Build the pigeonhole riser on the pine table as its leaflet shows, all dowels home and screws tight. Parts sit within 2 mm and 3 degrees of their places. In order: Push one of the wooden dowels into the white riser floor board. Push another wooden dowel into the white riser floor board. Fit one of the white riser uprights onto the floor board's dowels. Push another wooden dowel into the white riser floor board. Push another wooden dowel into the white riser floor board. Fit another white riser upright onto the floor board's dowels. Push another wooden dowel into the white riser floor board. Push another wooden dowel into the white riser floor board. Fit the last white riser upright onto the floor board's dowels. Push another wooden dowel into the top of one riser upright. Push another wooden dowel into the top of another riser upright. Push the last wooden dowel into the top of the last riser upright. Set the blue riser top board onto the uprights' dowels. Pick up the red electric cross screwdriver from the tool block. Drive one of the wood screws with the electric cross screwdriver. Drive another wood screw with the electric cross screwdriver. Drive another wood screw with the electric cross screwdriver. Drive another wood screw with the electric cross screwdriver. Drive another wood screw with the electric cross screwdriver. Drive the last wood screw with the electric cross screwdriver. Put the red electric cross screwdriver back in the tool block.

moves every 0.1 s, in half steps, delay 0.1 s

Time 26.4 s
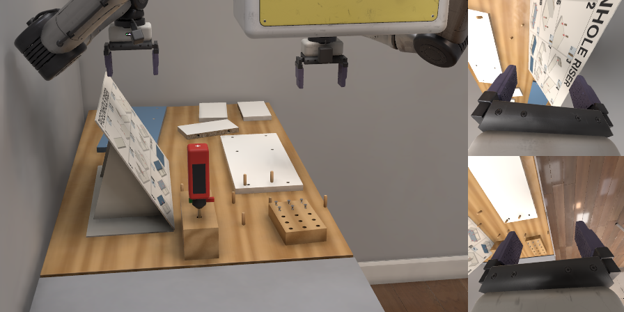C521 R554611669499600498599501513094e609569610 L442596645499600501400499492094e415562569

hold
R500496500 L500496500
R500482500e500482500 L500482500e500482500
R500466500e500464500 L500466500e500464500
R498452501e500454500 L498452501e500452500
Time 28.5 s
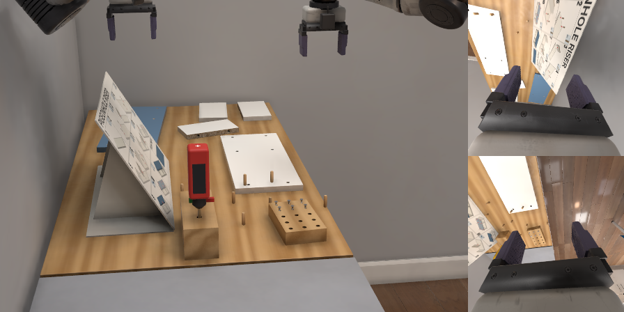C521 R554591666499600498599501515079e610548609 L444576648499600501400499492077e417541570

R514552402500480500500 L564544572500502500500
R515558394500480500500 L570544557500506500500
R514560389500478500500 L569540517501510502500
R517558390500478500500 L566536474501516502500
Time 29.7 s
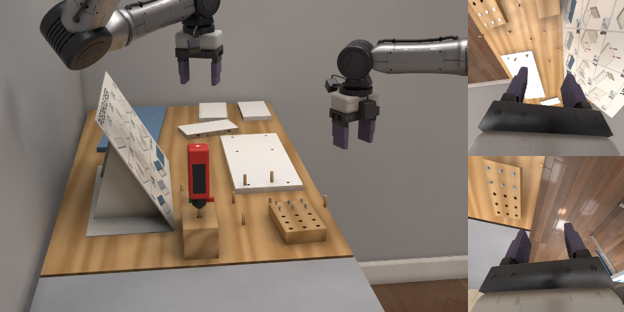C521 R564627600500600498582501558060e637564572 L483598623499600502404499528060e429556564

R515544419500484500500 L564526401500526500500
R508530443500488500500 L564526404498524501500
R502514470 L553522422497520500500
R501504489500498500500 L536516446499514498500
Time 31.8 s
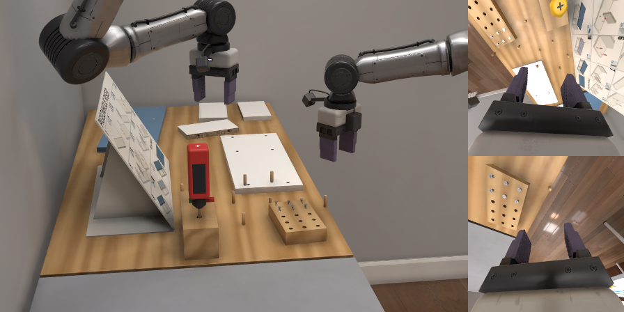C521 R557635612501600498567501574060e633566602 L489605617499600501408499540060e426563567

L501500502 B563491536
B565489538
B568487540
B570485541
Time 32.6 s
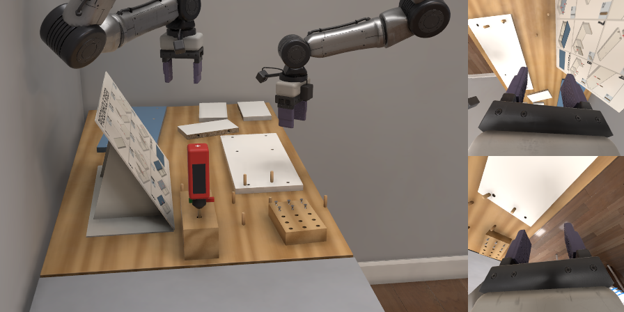C521 R535635675501600499548501588060e613566679 L468605663499600501401499517060e419563598

B571472543
B569470543
B567469542
B564468541
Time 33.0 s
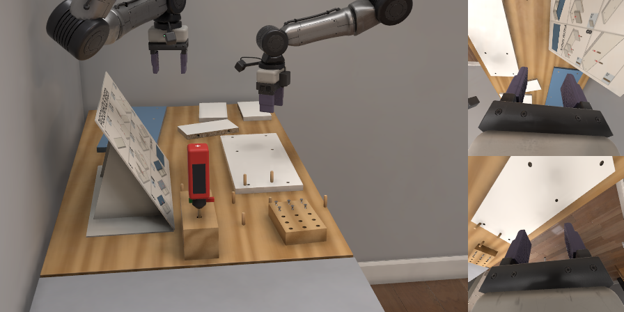C521 R524635707501600499537501593060e600566720 L458605687499600501400499505060e418563616

B561467540
B557467538
B553467536
B548468534
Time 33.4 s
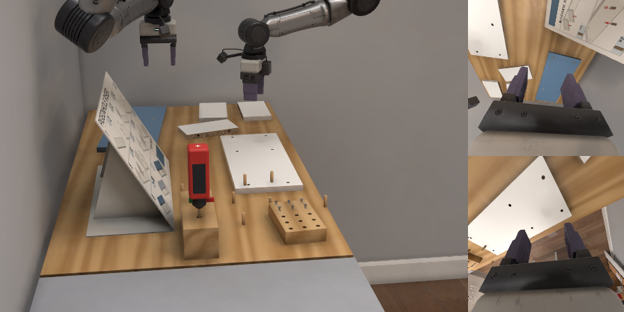C521 R512635735501600499526501597060e587566757 L450605708499600501400499493060e418563633

B544469531
B540471529
B535473526
B530475524
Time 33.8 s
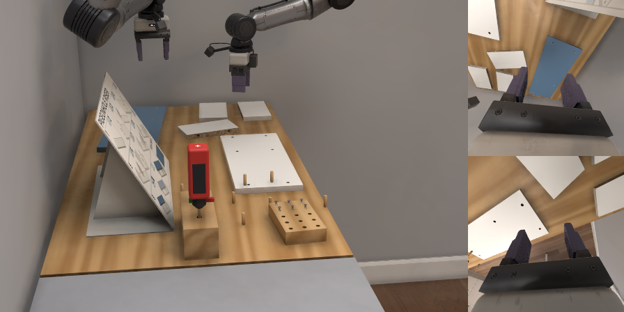C521 R504635757502600499516501599060e576566786 L444605724499600501401499484060e420563646

B526478520
B522482517
B517485514
B512488510
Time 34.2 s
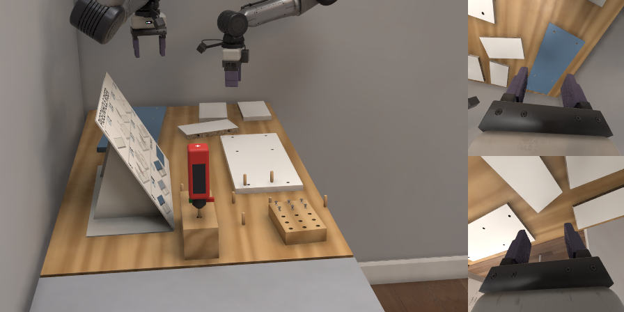C521 R498635770502600499510501599060e569566804 L441605734499600501403499478060e421563655

B508493507
B504497503
hold
hold
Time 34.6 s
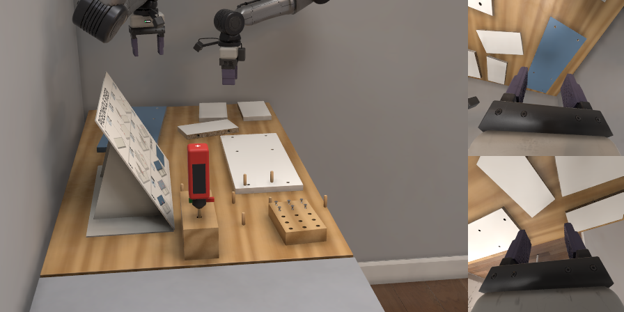C521 R496635775501600499508501600060e566566810 L439605737499600500403499475060e422563657

hold
hold
hold
hold
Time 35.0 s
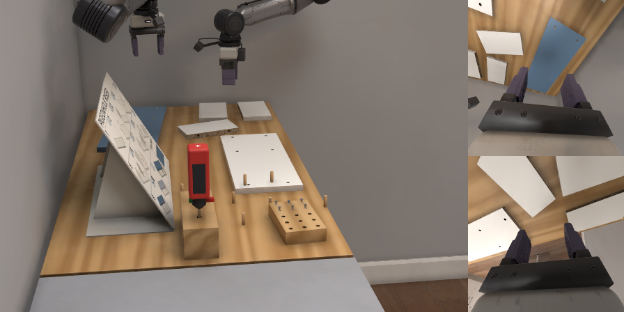C521 R496635774502600499508501600060e566566810 L440605737499600500403499475060e422563657

R497508487500502500534 L509506488500500500470
R496518470 L520514471
R494536438500504500500 L539528446
R491552418500506500500 L553540428
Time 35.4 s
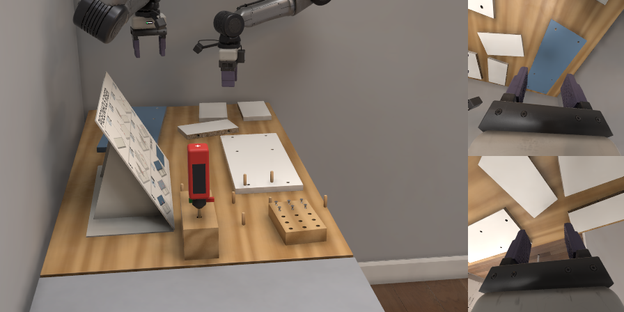C521 R496637772501600499509501600060e565567808 L442606735499600500403499475057e423563655

R488562397500508500500 L564546416
R484562393500508500500 L566548412
R483558398500508500500 L566552409
R485554410500506500500 L565554408
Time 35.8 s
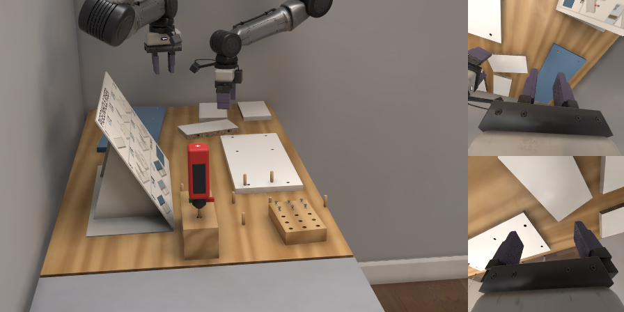C521 R493649752502600499514501599094e559575791 L454615718499600500403499475030e429563640

R491540433500506500500 L568552408
R494526457e481508466 L569552410
R498512481 L570552411
L569552413e533480451
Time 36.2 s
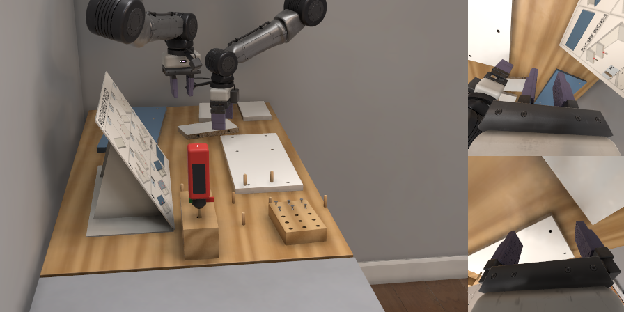C521 R491658738502600499518501598094e553579778 L468626699499600500403499475030e437559626

L572552410e534480456
L573552409e537484460
L573550409
L569548410
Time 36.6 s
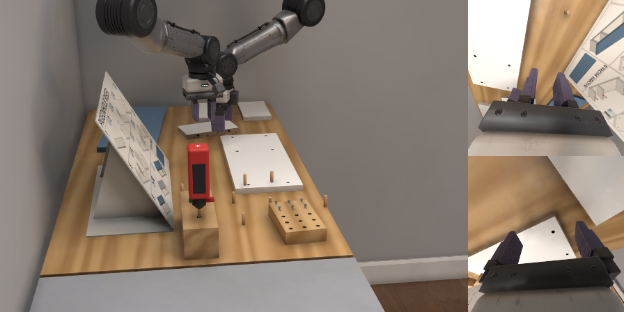C521 R491658737502600499518501598094e552579778 L482637680499600500403499476030e445555616

R500500500 L569550410
L569550410
L568546415
L563540422e541498488
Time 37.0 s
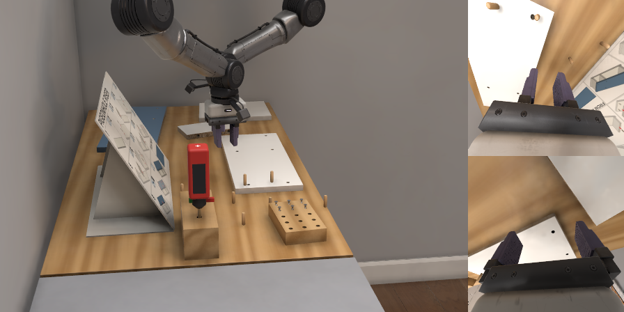C521 R491658737502600499518501598094e552579778 L497648661499600500403499476030e454553610

L547530440e528500493
L529520462
L512508483
L503502495
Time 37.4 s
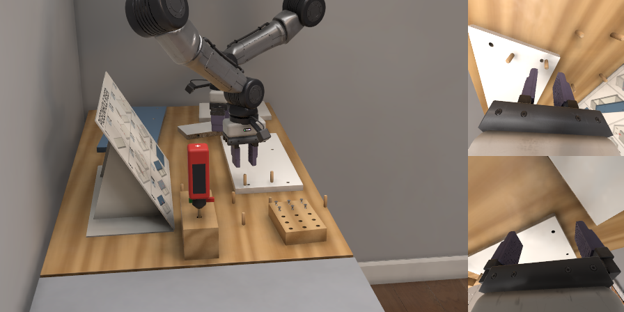C521 R491658737502600499518501598094e552579778 L507655648499600501403499475030e461553608

hold
hold
hold
L500508500
L497518500
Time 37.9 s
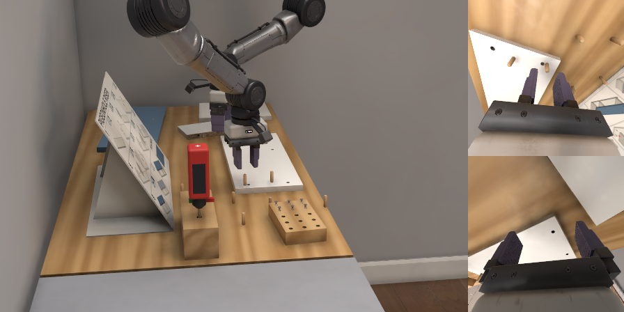C521 R491658737502600499518501598094e553579778 L507655647499600500403499475030e462552607

L497530500
L496536498
L497530500
L497520500
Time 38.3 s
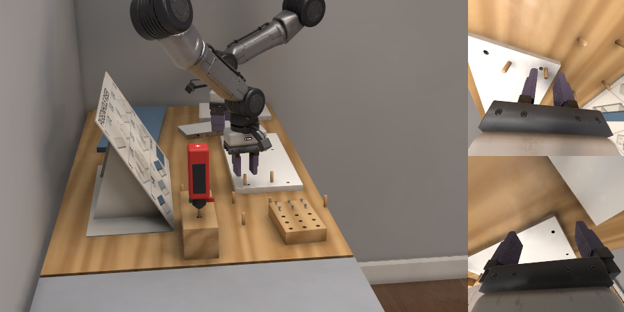C521 R491658737502600499518501598094e552579778 L507661647499600500403499475030e463555610

L498510501
hold
hold
L502500499500500500470
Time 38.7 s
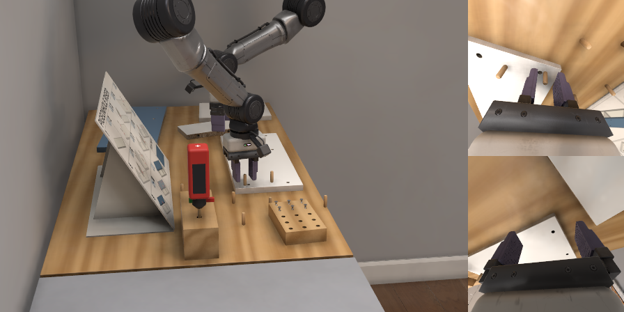C521 R491658737502600499518501598094e552579778 L506663647499600500403499475030e464556611

hold
L500500500
hold
hold
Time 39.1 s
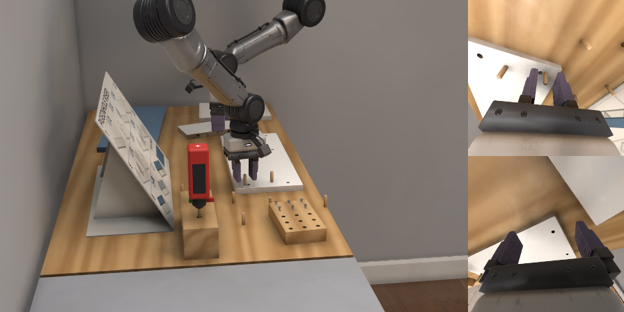C521 R491658737502600499518501598094e552579778 L506663647499600500403499475025e464556611

hold
hold
hold
hold
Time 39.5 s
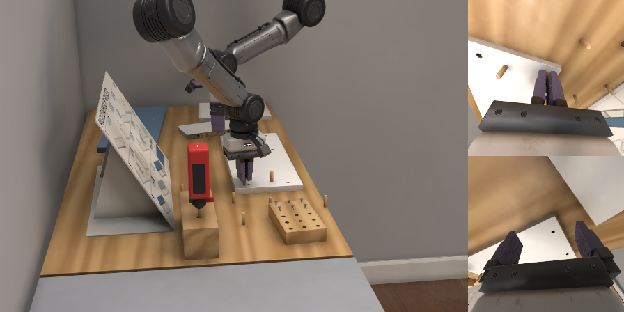C521 R491658737502600499518501598094e553579778 L506663647499600500403499475006e464556611

hold
L500492500
L501484502
L507480509
L512480518
L511486517
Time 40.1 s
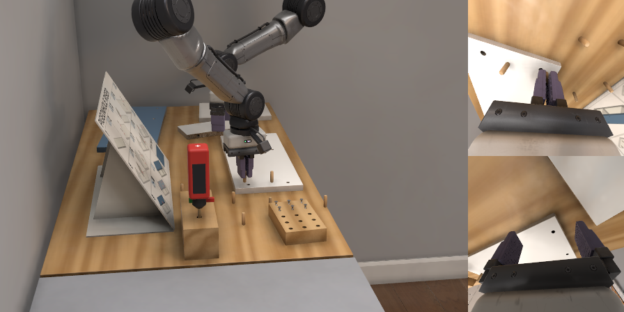C521 R491658737502600499518501598094e553579778 L507661647499600500403499475006e464555610

hold
hold
hold
hold
L503512495
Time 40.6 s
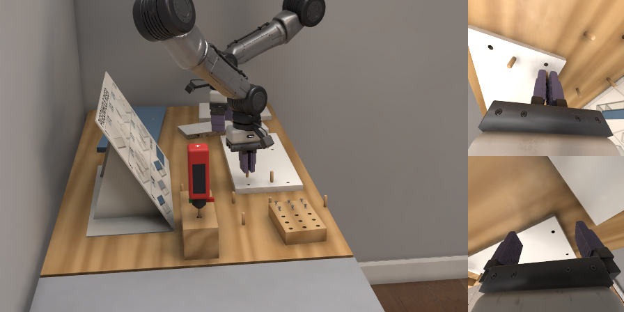C521 R491658737502600499518501598094e553579778 L508659649499600500403499475006e464555610

L505522491
L505522493
L500518497
L499518498
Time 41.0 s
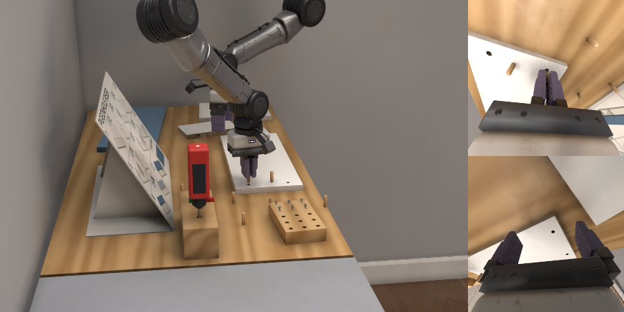C521 R491658737502600499518501598094e552579778 L509662648499600500403499475006e466556611

L500518500
hold
hold
hold
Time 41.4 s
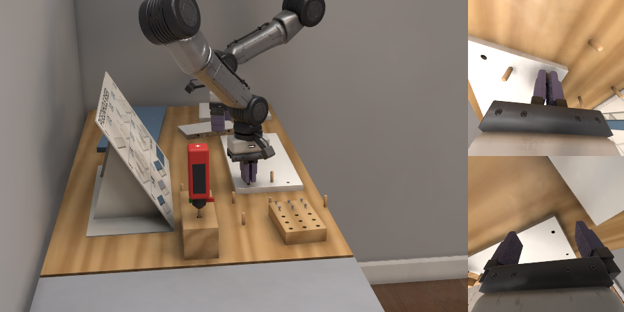C521 R491658737502600499518501598094e552579778 L509665648499600500403499476006e467558612

L501500502
hold
hold
hold
L500500500
hold
hold
hold
L500500500500500500514
L500500500500500500510
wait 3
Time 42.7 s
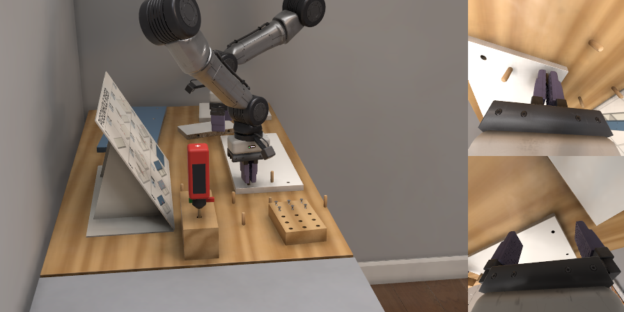C521 R491658737502600499518501598094e553579778 L509665648499600500403499475006e467558612

hold
hold
L500496500
L500490500
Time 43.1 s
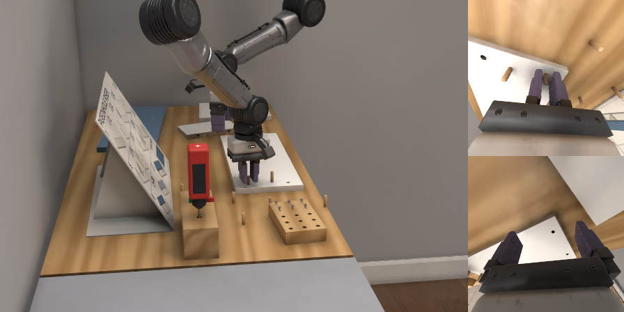C521 R491658737502600499518501598094e553579778 L509665648499600500403499475016e467558612

L500480500
L498474501
L498480501
hold
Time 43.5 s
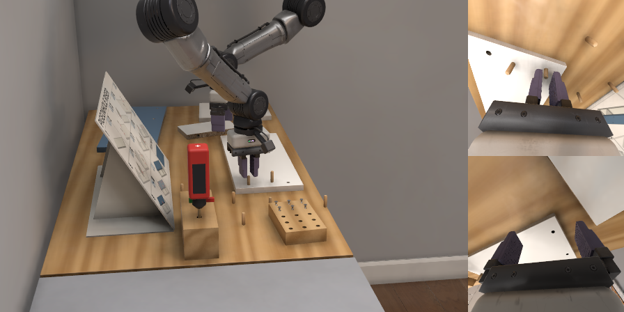C521 R491658737502600499518501598094e553579778 L509661648499600500403499475016e466556610

hold
L500502500500500500484
hold
L500500500
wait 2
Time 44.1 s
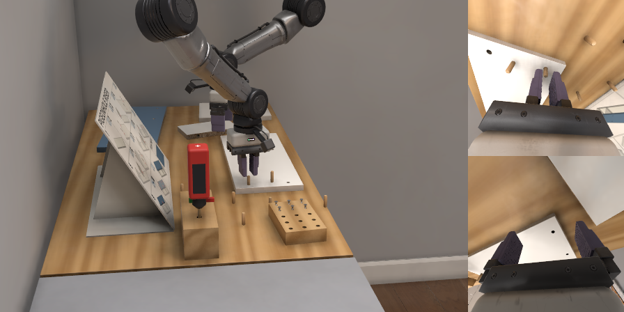C521 R491658737502600499518501598094e553579778 L509661648499600500403499475012e465556610

hold
hold
L500506500
L499510498
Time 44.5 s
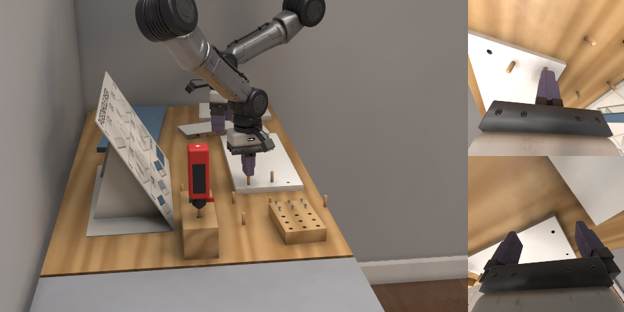C521 R491658737502600499518501598094e553579778 L509661648499600500403499475000e465555610

L499514498
L497518500
L497520500
L496522498
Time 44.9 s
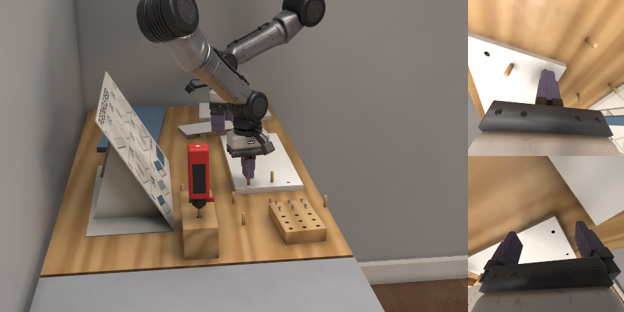C521 R491658737502600499518501598094e552579778 L509662648499600500403499475000e466556611

L496520498
hold
L497512500
L500508500
L500506500
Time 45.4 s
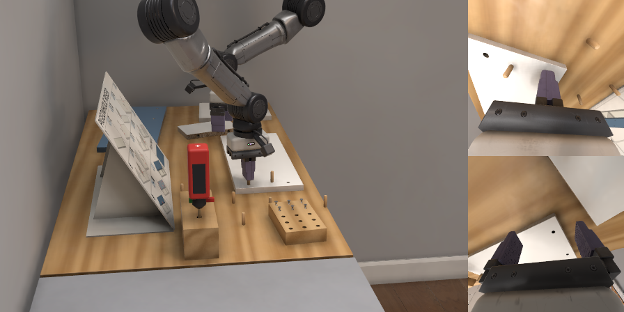C521 R491659737502600499518501598094e552579778 L509663648499600501403499475000e466557611

L500506500500500500500
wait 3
R500488513500492500500 L500498500
R496478531500480500500 L506488501500500500530
R488470563500462500500 L523474507
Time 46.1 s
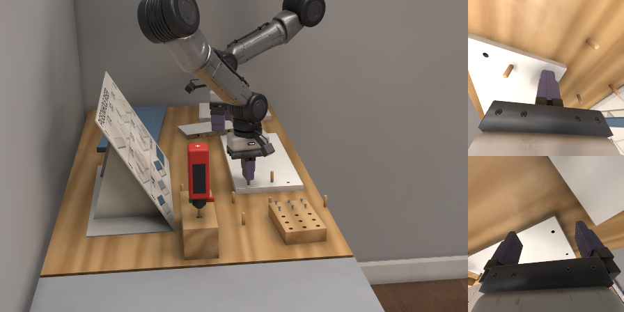C521 R491658737502600499516501599094e553579779 L509663648499600501403499475000e466556611

R483470588500448500500 L542466508
R478490604500442500500 L557472511
R479512603500444500500 L558482513e533506507
R482528578500456500500 L546490510
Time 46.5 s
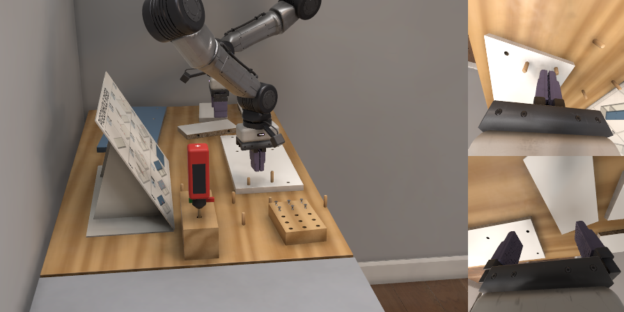C521 R487653754502600500483501599094e550575795 L516657649499600501403499475006e470555609

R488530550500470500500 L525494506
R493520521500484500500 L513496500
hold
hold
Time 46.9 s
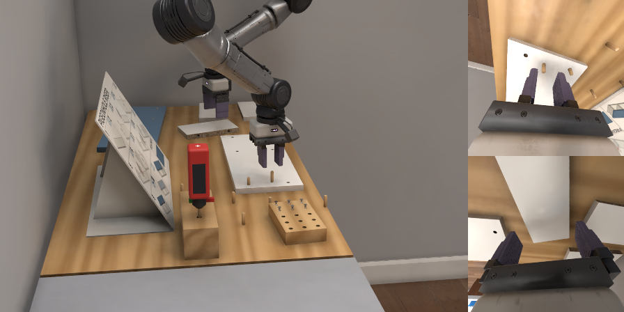C521 R485658766502600500460501591094e546572802 L523656651499600501403499475030e474556610

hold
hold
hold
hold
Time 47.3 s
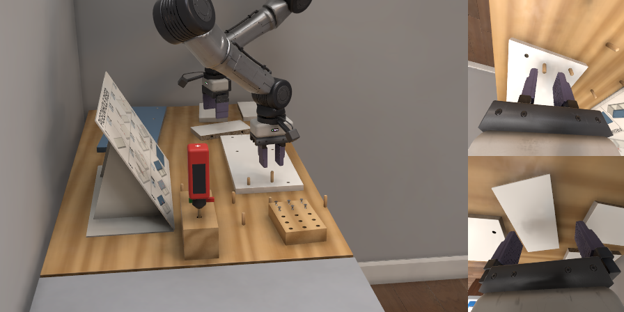C521 R485658766502600500459501591094e546572802 L523656651499600501403499475030e474556610

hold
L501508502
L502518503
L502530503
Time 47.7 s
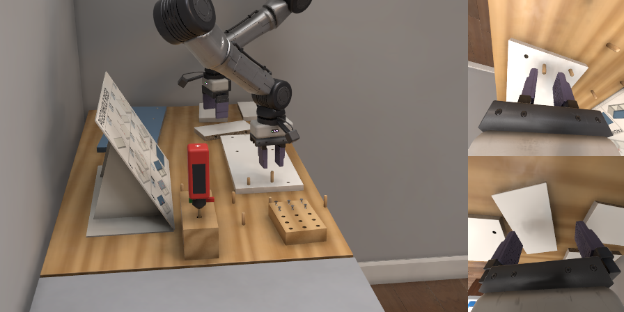C521 R485658766502600500460501591094e546572802 L523657651499600501403499475030e474556611

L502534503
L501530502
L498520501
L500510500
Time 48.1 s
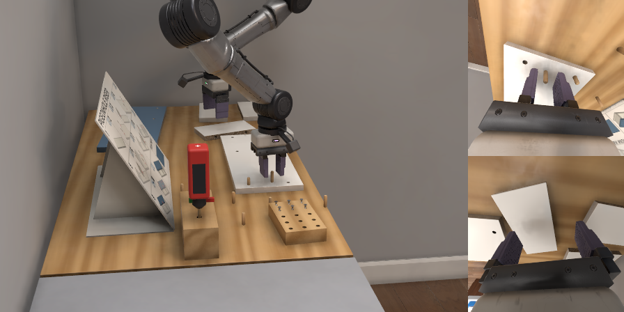C521 R485658766502600500460501591094e546572802 L523662651499600501403499475030e477559614

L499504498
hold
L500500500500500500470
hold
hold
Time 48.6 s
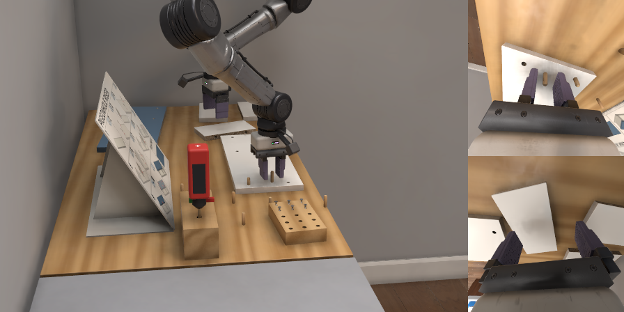C521 R485658766502600500460501591094e546572802 L523664651499600501403499475030e477560615

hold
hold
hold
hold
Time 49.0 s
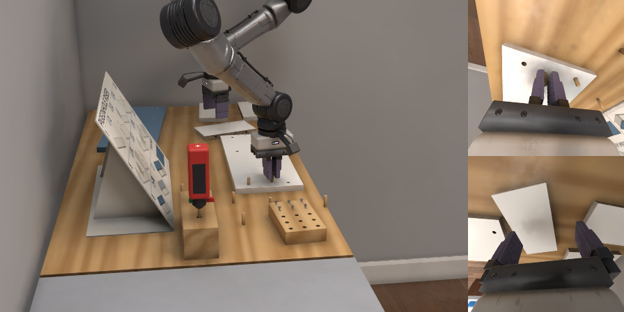C521 R485658766502600500460501591094e546572802 L523664651499600501403499475007e477560615

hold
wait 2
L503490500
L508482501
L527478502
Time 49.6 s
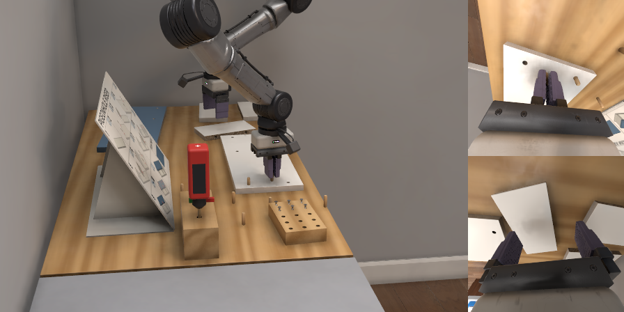C521 R485658766502600500460501591094e546572802 L524662651499600501403499475006e477559614

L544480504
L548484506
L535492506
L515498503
